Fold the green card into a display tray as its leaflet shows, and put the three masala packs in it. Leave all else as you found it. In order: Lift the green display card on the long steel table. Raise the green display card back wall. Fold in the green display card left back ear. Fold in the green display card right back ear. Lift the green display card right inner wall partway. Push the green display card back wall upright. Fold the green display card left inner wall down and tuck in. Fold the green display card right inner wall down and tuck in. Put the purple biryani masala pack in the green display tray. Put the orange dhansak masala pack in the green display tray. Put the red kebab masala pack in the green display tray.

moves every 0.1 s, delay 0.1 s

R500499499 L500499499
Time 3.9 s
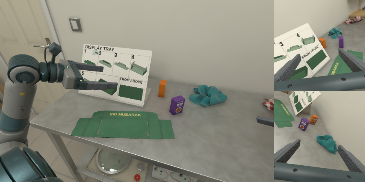C535 R608576339456543579571463560128e639608228 L468568376575538554554511417128e379616323 E535535

E490503
E465511
E432522
E404531
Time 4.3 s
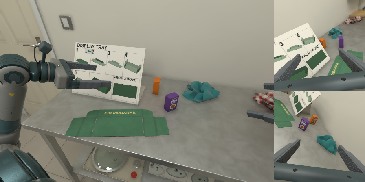C537 R594575353447543573563463568128e638607246 L451567372568538563564511424128e368615307 E528537

E392534
E399531
E426523
hold
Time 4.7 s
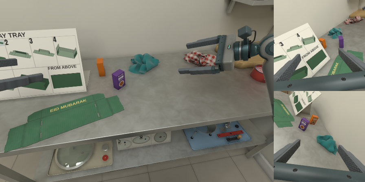C544 R540573382423543547532463587128e621605300 L400565344539538584588511455128e349613253 E506544

hold
hold
hold
hold
hold
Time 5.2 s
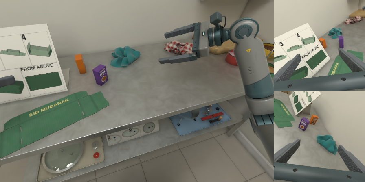C546 R525572386419543539524463590128e614605312 L389564334530538588592511463128e347612239 E500546

hold
R501497499 L501497498
R501492499e500494500 L501492498e500493500
R501484499e500486500 L501484499e500485500
R501476498e500477500 L501475499e499476501
R501468498e499471502 L501468499e497469502
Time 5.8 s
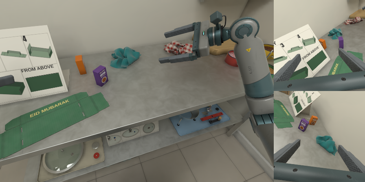C546 R525572386419543539524463590128e614605312 L390564334530538588592511463128e347613239 E500546

R501467498e499470502 L501466499e497467502
R501467499e499469502 L501467499e498467501
R501468499e499470501 L501468499e499469501
R501468499e499470501 L501468499e499469501
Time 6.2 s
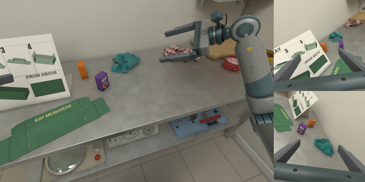C546 R525570385419543539524463590128e614604313 L390563334530538588592511463128e346610239 E500546

R501469499e499471501 L501469498e500470500
R500471499e500472500 L500471498e500472500
R500472499e500473500 L500472498e500473500
R501473499e500474500 L501473499e500474500
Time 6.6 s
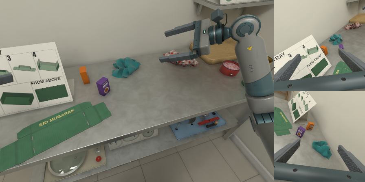C546 R525570385419543539524463590128e614604313 L389563334530538588592511463128e346610239 E500546

R501477499e500476498 L501476499e503477499
R501484499e500482497 L501483499e504484498
Re499491498
hold
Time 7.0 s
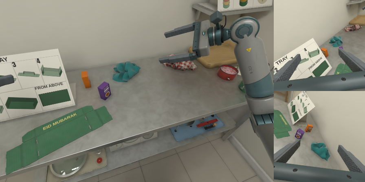C546 R525572385419543539524463590128e614605312 L389564334530538588592511463128e347612239 E500546

hold
hold
B498501502
B491506506
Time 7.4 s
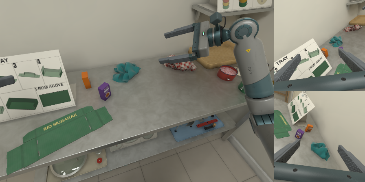C546 R525572385419543539524463590128e614605312 L389564334530538587592511463128e347612238 E500546

B481512512
B470518518
B461522525
B454526529
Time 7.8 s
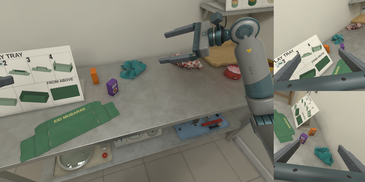C546 R525572384418543539523463590128e616605312 L389564333530538587592511463128e348612241 E500546

B449530532
B446532535
B445532536
B445531536
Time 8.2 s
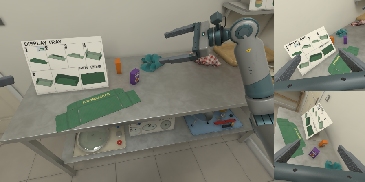C546 R525572385419543539523463590128e614605312 L390564334530538588592510463128e347612238 E500546

B447530534
B451528532
B457525528
B465521522
